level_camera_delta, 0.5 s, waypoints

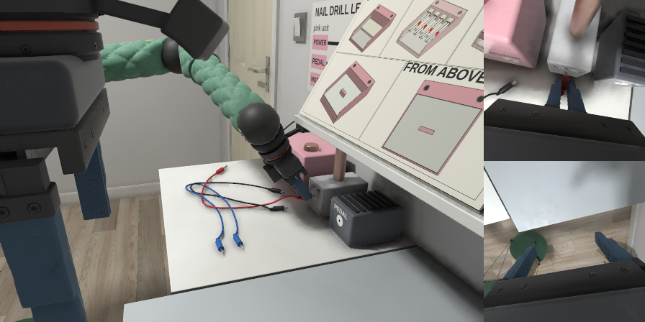R -105 132 184, 0 100 0, 25 0 -97, 110. L 142 359 704, 52 84 14, 26 0 -97, 13. Base. Camera 411, 0 37 93, 100 1 0

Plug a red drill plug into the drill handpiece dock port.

R500500500 L503499501500500499487 B500500500
